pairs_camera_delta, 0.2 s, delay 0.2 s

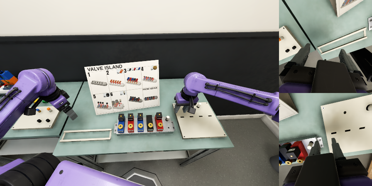R 227 94 596, 0 66 75, 100 -3 3, 38. L -359 93 533, 0 66 75, 84 41 -36, 92. Base. Head 14 49. Camera 609, 0 -66 -75

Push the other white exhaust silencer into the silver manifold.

R: position x=+91 y=-32 z=+28 grip=-3 | L: position x=+0 y=+0 z=+0 | base forward=+0 left=+0 turn_left=+0.0
